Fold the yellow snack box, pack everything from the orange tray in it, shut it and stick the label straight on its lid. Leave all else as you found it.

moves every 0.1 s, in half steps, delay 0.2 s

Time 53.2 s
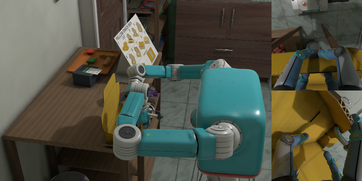C531 R489728590487554417490416447049t500469623i581500618m500532623r421500621e549724675 L499735553500600500545500411005t500512618i508500622m500494622r495500620e487688482

L502482506t500503500i503500499m500497499r498500499
L501458504501496497500t500503500i503500499m500497499r497500499
L497422497503490495500t500511503i514500500m500486500r485500501
L491410484506480492500t500521504i523500500m500473499r474500501
L485422471509470487500t500529504i528500500m500469500r469500501
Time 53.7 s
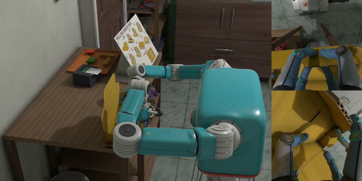C531 R489728589487554417490416447049t500469623i580500619m500532623r422500621e549724675 L499729554501600501547500412014t500517618i513500623m500489622r490500621e488683482

L479442458509462482500i522500500r476500501
L476458449511456480500t500510501m500487501
L472468444512452479500t500501500
L472470442514450477500t500498500
L474468443514450477500
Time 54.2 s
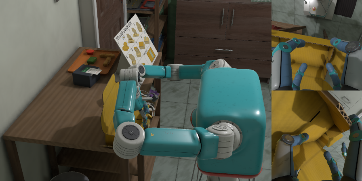C531 R489728589487554417490416447049t500469623i580500619m500532623r421500621e549724675 L494712544513598512573498432076t500546623i542500623m500457623r458500623e490680467

L476470443512452479500e529494426
L475476441512452479500
L472484436512450477500
L469502428512450477500
L466518418512452479500
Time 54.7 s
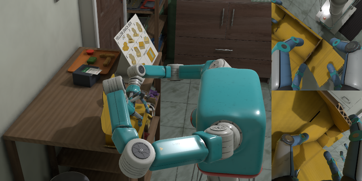C531 R489728589487554417490416447049t500469623i580500619m500532623r421500621e549724675 L487705529523592533595487472075t500544623i544500623m500456623r456500623e499681445

L465530413512452479500
L465534413514452479500
L468540418514452479500
L470546423512452479500
L478560448511456482500e553500461
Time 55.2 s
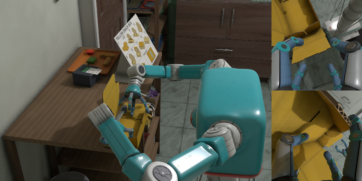C531 R489728589487554417490416447049t500469623i580500619m500532623r421500621e549724675 L476714505520580556592465518075t500544623i544500623m500456623r456500623e516685425

L489580478510462484500
L497568499505474488500
L501532502
L503504501500498500500
hold
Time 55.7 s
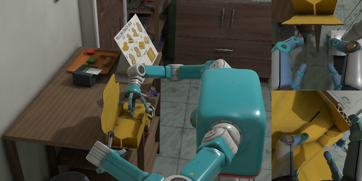C531 R489728589487554417490416447049t500469623i580500619m500532623r421500621e549724675 L473729499512574566578452540075t500544623i544500623m500456623r456500623e524687419

hold
L503500524498502501500
L506506561496502501500
L509490583492502500500
L514456586488502502500
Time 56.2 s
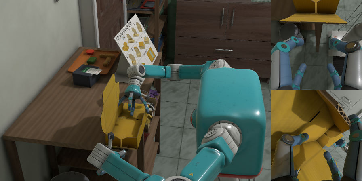C531 R489728589487554417490416447049t500469623i580500619m500532623r421500621e549724675 L474730502512575565579453540075t500544623i544500623m500456623r456500623e520689421

L518440586480500504500
L520444590473500506500
L518458586466500506500e430464586
L515474575464498507500e439458592
L512490559464498507500
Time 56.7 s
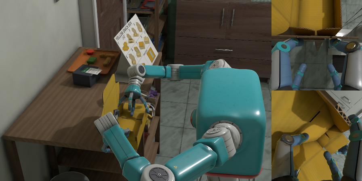C531 R489728589487554417490416447049t500469623i580500619m500532623r421500621e549724675 L477720526510586550581464546074t500544623i544500623m500456623r456500623e503684438

L510502547464500507500
L508512539464500507500t500504501
L508522531464500507500
L506530527472500504500t500504501
L507538529484500503500t500504501
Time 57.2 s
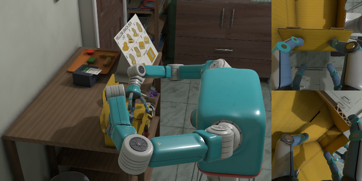C531 R489728589486554417490416447049t500469623i580500619m500532623r421500621e549724675 L480721539503598519583487555073t500542623i544500623m500456623r456500623e493677461

L504540526488498502500
L502538518484500503500t500500499i502500501
L499526509486500502500t500498499
hold
L501504502497500499500t500499500
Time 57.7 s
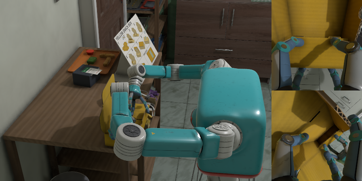C531 R489728589487554417490416447049t500469623i580500619m500532623r421500621e549724675 L480730545499600501583500556077t500545623i544500623m500455623r453500623e489678472

Lr504500500
Lt500499500r502500500
L499502498t500495500i495500500m500500499r501500500
L497504499
L497506497t500495500r501500500
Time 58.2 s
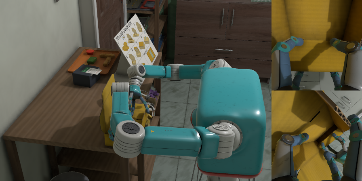C531 R489728589487554417490416447049t500469623i580500619m500532623r421500620e549724675 L480730545499600499583501556076t500544623i545500623m500455623r453500623e489678473

L496504495t500495500i495500500
L494504494t500495500i495500500r501500500
L494504494t500495500i495500500m500500501
L496502493t500495500i495500500
L496502495t500495500i495500500
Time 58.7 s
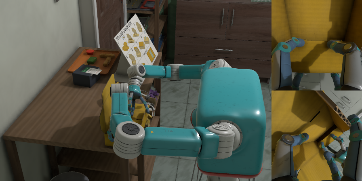C531 R489728589487554417490416447049t500469623i580500619m500532623r421500620e549724675 L479732544500600500583500556068t500536623i541500623m500454622r453500623e489679472

L494502495t500495500i495500500
L494502495t500499500i495500500
L496500495i495500500
L496500495t500493498i490500498m500510499r511500500
L494500495
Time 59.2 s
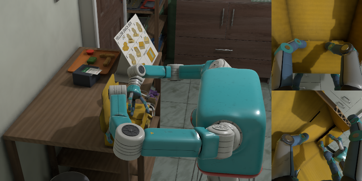C531 R489728589486554417490416447049t500469623i580500619m500532623r421500620e549724675 L478733543500600500583500556065t500533623i536500624m500454623r453500623e489680472

L494500495
L496500495
L496500495i496500499r501500500
L496500495i497500499
L494500495
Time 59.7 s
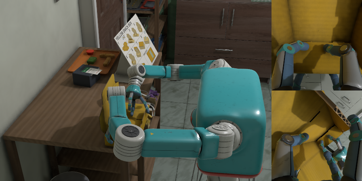C531 R489728589487554417490416447049t500469623i580500619m500532623r421500620e549724675 L476734542500600500583500556050t500527622i530500622m500464622r463500623e489681471

L494500495
L494500495
L496500495
hold
hold
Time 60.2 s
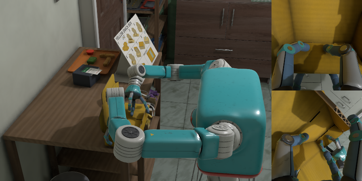C531 R489728589486554417489416447049t500469623i580500619m500532623r421500620e549724675 L475734542500600500583500556049t500527622i529500622m500464622r463500623e489681470

Lt500493499i493500499m500506499r506500499
Lt500497500i497500500m500503500r503500500
Lt500501500i501500500m500499500r499500500
Lt500504500i504500500m500495500r495500500
Lt500504500i504500500m500496500r496500500
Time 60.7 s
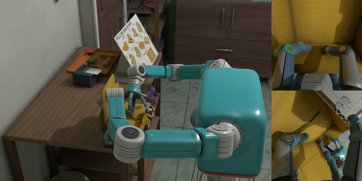C531 R489728589486554417489416447049t500469623i580500619m500532623r421500620e549724675 L475735541500600500583500556044t500524622i527500622m500467622r466500623e489681470

Lm500500501r500500501
Lm500503500r503500500
Lm500503500
hold
hold
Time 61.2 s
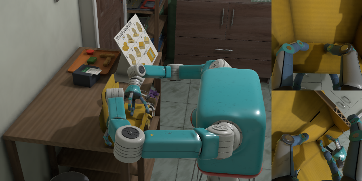C531 R489728589486554417489416447049t500469623i580500619m500532623r421500620e549724675 L475735541500600500583500556050t500529622i531500622m500466622r465500623e489681470

Lt500503501i503500501m500504500r504500500
hold
Lt500502501m500504501r504500501
Lm500504501r504500501
Lm500504500r505500500
Lm500505500r506500500
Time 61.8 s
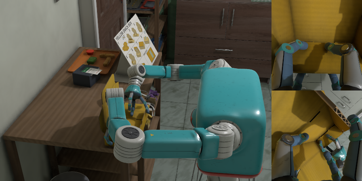C531 R489728589486554417489416447049t500469623i580500619m500532623r421500620e549724675 L475735541500600500583500556048t500531623i534500623m500470623r470500623e489681470

Lm500505500r506500500
Lm500505500r505500500
Lm500505500r506500500
Lm500505500r506500500
Lm500505500r501500500
